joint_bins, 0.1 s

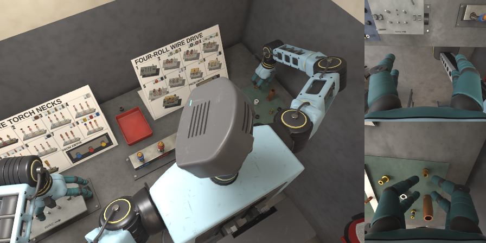R joints 78 74 -107 72 -84 61 -98, 437 -534 52, 0 0 -100, 9 -100 0, 22, tips 18 -19 131, 19 19 131, -19 19 131, -19 -19 131. L joints 63 125 -43 141 -62 92 -66, 244 373 333, 0 0 -100, 0 -100 0, 112, tips 19 66 131, 19 -66 131, -19 -66 131, -19 66 131. Torso joints 781. Base. Camera -88 165 1079, 45 -23 -86, -49 -87 -2

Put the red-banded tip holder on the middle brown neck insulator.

127 127 128 127 128 127 128 51 128 128 128 128 128 128 128 128 128 128 128 128 128 128 128 128 128 128 128 255 128 128 128 128 128 128 128 128 128 128 128 128 128 128 128 128
